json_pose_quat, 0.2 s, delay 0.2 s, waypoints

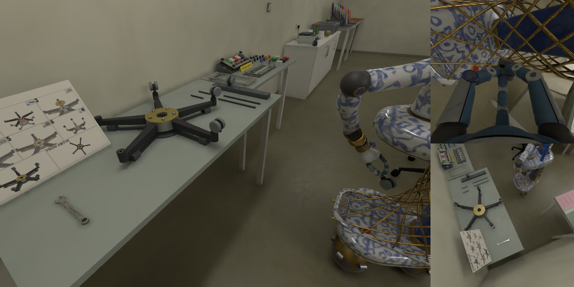R 118 16 562, -70 -2 -72, -56 64 53, 5, tips 0 -11 146, 11 6 146, -6 4 143. Base. Camera 303 1103 1296, 50 -66 -56, -81 -58 -3
{"arm": {"position": [0.118, 0.016, 0.562], "rotation": [0.343, 0.399, -0.837, -0.153], "gripper": 0.005, "thumb": [0.000, -0.011, 0.146], "index": [0.011, 0.006, 0.146], "middle": [-0.006, 0.004, 0.143]}, "base": [0.000, 0.000, 0.000]}

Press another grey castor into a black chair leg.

{"arm": {"position": [0.118, 0.016, 0.604], "gripper": 0.000, "thumb": [0.001, -0.001, 0.141], "index": [-0.001, -0.007, 0.136], "middle": [-0.003, 0.003, 0.142]}, "base": [0.001, 0.000, 0.000]}
